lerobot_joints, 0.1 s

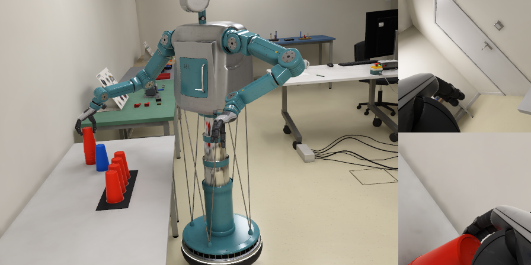R joints 10 42 -4 78 26 -53 27, 468 -515 182, 0 0 -100, 90 -44 0, 52, tips 15 13 124, 21 80 126, 4 80 125. L joints -1 79 -42 124 -25 -66 112, 401 435 293, 45 21 -87, -78 -37 -50, 96, tips 15 12 123, 21 -106 124, 4 -106 125. Torso joints 454. Base. Camera 1474 1516 826, -64 -71 -30, -72 69 -7
{"right_j1.pos": 10.1, "right_j2.pos": 41.7, "right_j3.pos": -3.8, "right_j4.pos": 78.4, "right_j5.pos": 26.0, "right_j6.pos": -52.6, "right_j7.pos": 27.1, "right_grip.pos": 54, "right_thumb_x.pos": 14.9, "right_thumb_y.pos": 13.0, "right_thumb_z.pos": 124.4, "right_index_x.pos": 21.2, "right_index_y.pos": 80.0, "right_index_z.pos": 125.6, "right_middle_x.pos": 4.3, "right_middle_y.pos": 79.8, "right_middle_z.pos": 125.3, "left_j1.pos": -1.3, "left_j2.pos": 78.7, "left_j3.pos": -42.2, "left_j4.pos": 124.5, "left_j5.pos": -25.1, "left_j6.pos": -65.7, "left_j7.pos": 111.6, "left_grip.pos": 100, "left_thumb_x.pos": 15.2, "left_thumb_y.pos": 12.0, "left_thumb_z.pos": 123.1, "left_index_x.pos": 21.2, "left_index_y.pos": -105.6, "left_index_z.pos": 124.2, "left_middle_x.pos": 4.1, "left_middle_y.pos": -106.2, "left_middle_z.pos": 125.3, "t1.pos": 454.5, "forward.pos": 0.0, "left.pos": 0.0, "turn_left.pos": 0.0}

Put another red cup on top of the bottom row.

{"right_j1.pos": 9.4, "right_j2.pos": 44.8, "right_j3.pos": -1.7, "right_j4.pos": 85.3, "right_j5.pos": 28.1, "right_j6.pos": -59.1, "right_j7.pos": 28.3, "right_grip.pos": 39, "right_thumb_x.pos": 15.0, "right_thumb_y.pos": 17.9, "right_thumb_z.pos": 124.1, "right_index_x.pos": 20.8, "right_index_y.pos": 77.5, "right_index_z.pos": 125.4, "right_middle_x.pos": 4.4, "right_middle_y.pos": 78.4, "right_middle_z.pos": 125.1, "left_j1.pos": -1.3, "left_j2.pos": 78.7, "left_j3.pos": -42.2, "left_j4.pos": 124.5, "left_j5.pos": -25.1, "left_j6.pos": -65.7, "left_j7.pos": 111.6, "left_grip.pos": 100, "left_thumb_x.pos": 15.2, "left_thumb_y.pos": 11.9, "left_thumb_z.pos": 123.1, "left_index_x.pos": 21.2, "left_index_y.pos": -105.6, "left_index_z.pos": 124.3, "left_middle_x.pos": 4.1, "left_middle_y.pos": -106.1, "left_middle_z.pos": 125.3, "t1.pos": 454.5, "forward.pos": 0.0, "left.pos": 0.1, "turn_left.pos": 0.0}
